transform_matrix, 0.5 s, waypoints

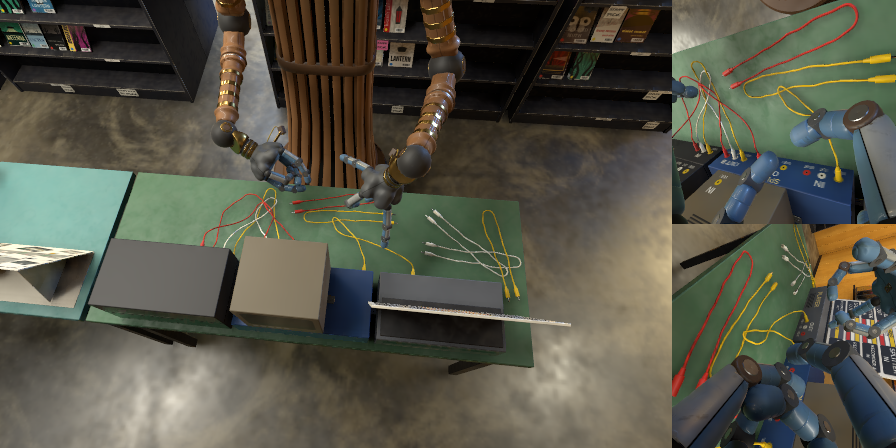R 471 -9 952, 30 86 -40, 87 -8 49, 0, tips 0 16 156, 17 0 179, 0 -24 111, -18 0 179. L 536 179 975, -4 -43 -90, -56 76 -34, 25, tips 0 22 163, 145 0 158, 0 -22 163, -146 0 157. Base. Camera 1105 190 2061, -41 -7 -91, -10 99 -3
right matrix: -0.388 0.871 0.303 0.471 0.497 -0.080 0.864 -0.009 0.776 0.486 -0.402 0.952; gripper: 0.000; thumb: 0.000 0.016 0.156; index: 0.017 0.000 0.179; middle: 0.000 -0.024 0.111; ring: -0.018 0.000 0.179
left matrix: -0.828 -0.560 -0.040 0.536 -0.491 0.756 -0.433 0.179 0.272 -0.339 -0.901 0.975; gripper: 0.025; thumb: 0.000 0.022 0.163; index: 0.145 0.000 0.158; middle: 0.000 -0.022 0.163; ring: -0.146 0.000 0.157
base: 0.000 0.000 0.000

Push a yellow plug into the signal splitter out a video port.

right matrix: -0.383 0.872 0.304 0.471 0.501 -0.080 0.862 -0.009 0.776 0.483 -0.407 0.951; thumb: 0.000 0.020 0.149; index: 0.017 0.001 0.179; middle: 0.000 -0.026 0.113; ring: -0.018 0.001 0.179
left matrix: -0.567 -0.816 0.117 0.583 -0.805 0.518 -0.291 0.223 0.177 -0.259 -0.950 0.954; index: 0.146 0.000 0.158; ring: -0.145 0.000 0.158
base: 0.000 0.001 0.000
